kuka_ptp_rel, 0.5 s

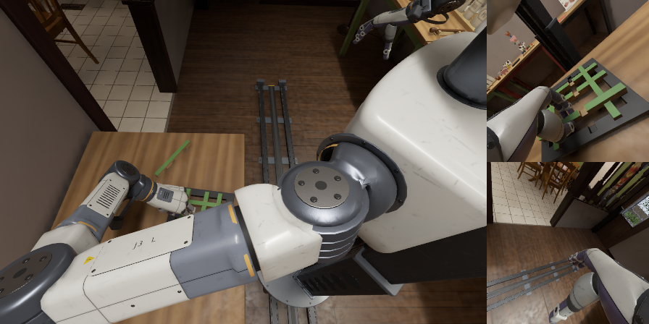R joints 7 145 -53 133 61 6 59, 338 -465 279, 0 0 -100, 100 0 0, 96, tips 15 -12 123, 21 106 124, 4 106 125, -13 107 122, -28 104 102. L joints 73 68 -111 94 121 -73 -125, 345 353 39, -5 -4 -100, 72 69 -7, 8, tips 15 -37 123, 23 -60 125, 6 -60 124, -10 -43 56, -22 -41 51. Torso joints 742. Base. Camera 64 361 733, 38 -35 -86, -64 -76 3

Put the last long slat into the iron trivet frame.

R: PTP_REL {A1 -0.07, A2 0.00, A3 0.16, A4 0.01, A5 0.05, A6 -0.10, A7 0.05}
L: PTP_REL {A1 -0.39, A2 -0.01, A3 0.12, A4 0.38, A5 -1.16, A6 1.59, A7 0.18}
L: GRIP(0.0)
